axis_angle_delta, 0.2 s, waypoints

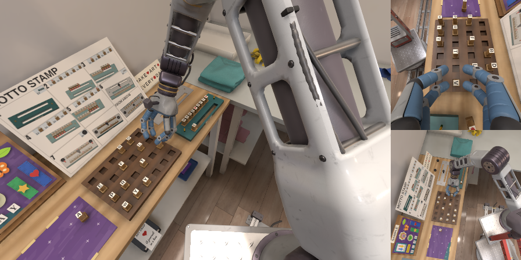R 638 341 73, -50 28 -82, 48 87 0, 26, tips 18 -21 147, 18 21 147, -18 21 146, -18 -21 146. Base. Head 2 52. Camera 278 193 578, 61 2 -79, 4 -100 0

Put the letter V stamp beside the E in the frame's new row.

position: -0.1 0.0 -1.2; gripper: 2.6; thumb: 0.0 0.0 0.0; index: 0.0 0.0 0.0; middle: 0.0 0.0 0.0; ring: 0.0 0.0 0.0
base: 0.0 0.0 0.0
head: 0.1 0.0
